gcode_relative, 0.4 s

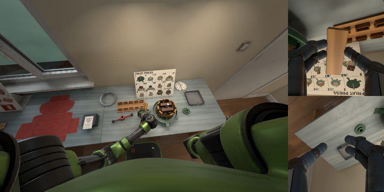R 223 -624 299, 24 6 -97, 38 91 15, 34, tips 0 -26 145, 12 25 146, -12 25 146. L 444 -44 116, 60 -14 -79, 35 93 10, 30, tips 0 24 145, 12 -24 146, -12 -24 146. Base. Head -6 59. Camera 99 -9 950, 51 -5 -86, -10 -99 0

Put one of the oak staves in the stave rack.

T1 G91 G1 X60.0 Y63.6 Z-11.9 A5.8 B-3.1 C14.5 S33.5
T2 G91 G1 X0.0 Y0.0 Z0.0 A0.0 B0.0 C0.0 S15.8
T2 M100 (thumb) 0.0 1.6 1.9
T2 M100 (middle) 0.0 1.2 -0.4
